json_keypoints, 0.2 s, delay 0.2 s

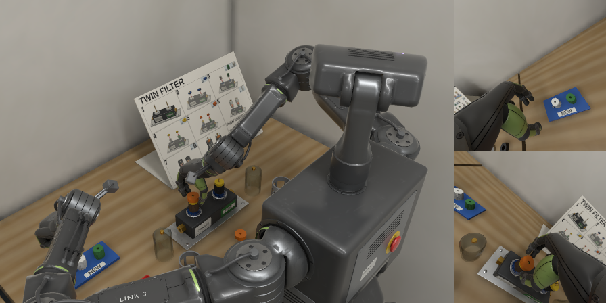R 461 -33 944, 0 0 -100, 100 3 0, 39, tips 15 19 124, 24 74 125, 7 74 125, -10 41 59, -22 40 53. L 527 305 971, 0 0 -100, -99 -17 0, 47, tips 15 -16 124, 24 -78 125, 6 -77 125, -10 -40 66, -22 -39 60. Base. Camera -261 610 1862, 53 -57 -62, -73 -69 1
{"right": {"points": [460.9, -33.4, 1064.2, 431.4, -33.7, 944.1, 490.7, -32.1, 944.2], "thumb": [14.6, 19.5, 124.2], "index": [23.9, 73.8, 125.3], "middle": [6.8, 73.7, 125.4], "ring": [-10.2, 41.3, 58.8], "little": [-21.6, 40.4, 52.9]}, "left": {"points": [527.2, 304.8, 1090.6, 494.2, 299.0, 970.6, 560.2, 310.5, 970.6], "thumb": [14.9, -15.7, 124.3], "index": [23.6, -78.1, 125.2], "middle": [5.8, -77.3, 125.4], "ring": [-9.7, -40.3, 66.1], "little": [-21.5, -39.2, 59.7]}, "base": [0.0, 0.0, 0.000]}

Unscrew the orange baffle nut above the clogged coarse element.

{"right": {"points": [461.2, -32.2, 1063.1, 441.5, -9.9, 943.1, 480.4, -54.6, 943.1], "thumb": [15.2, 20.0, 124.2], "index": [23.6, 73.6, 125.3], "middle": [6.8, 74.7, 125.4], "ring": [-10.2, 41.0, 62.8], "little": [-20.9, 39.3, 58.6]}, "left": {"points": [527.5, 305.8, 1090.2, 494.4, 299.9, 970.2, 560.7, 311.4, 970.2], "thumb": [15.1, -15.5, 124.3], "index": [23.6, -78.2, 125.1], "middle": [5.8, -77.5, 125.4], "ring": [-9.7, -40.4, 66.7], "little": [-20.5, -39.3, 59.3]}, "base": [0.0, -0.1, 0.000]}
